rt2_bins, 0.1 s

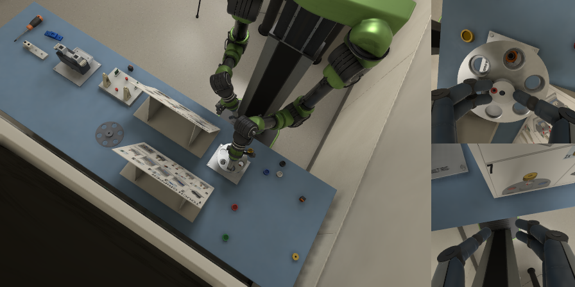R 286 -102 91, 0 0 -100, -9 -100 0, 41, tips 0 -29 146, 12 29 146, -12 29 146. L 475 46 113, -3 0 -100, 97 24 -3, 29, tips 0 23 128, 12 -23 131, -12 -23 130. Base. Camera 904 68 1328, -34 -10 -93, -54 84 11

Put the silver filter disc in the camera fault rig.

0 128 128 128 128 128 128 172 128 128 128 128 128 128 128 128 128 128 128 127 128 128 128 226 128 128 128 128 128 128 128 128 128 128 128 128
